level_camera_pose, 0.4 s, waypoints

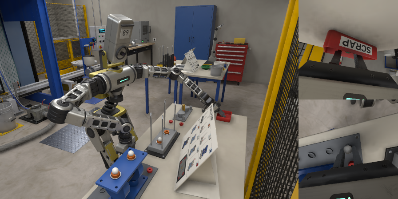R -123 668 778, 0 100 0, 45 0 89, 23. L 563 669 1283, 73 67 -14, 18 0 98, 36. Base. Camera 696, 0 39 92, 100 1 0
R469667445500600500545500589023 L641667571573567486518500598036 B500500500

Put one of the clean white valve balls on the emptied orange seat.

R469664445500600500545500589017 L641665571
